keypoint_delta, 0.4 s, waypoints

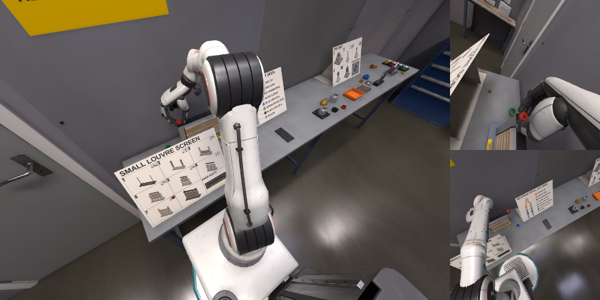R -228 545 609, 0 100 -2, -99 0 -13, 18, tips 22 48 176, 33 85 178, 9 88 178, -14 61 80, -31 59 72. Base. Head -34 52. Camera 778, 0 79 62, 100 0 0

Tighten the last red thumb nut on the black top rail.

R499500498485500493515500515t500517495i499491497m500491497r499501500l501499500 B500500500
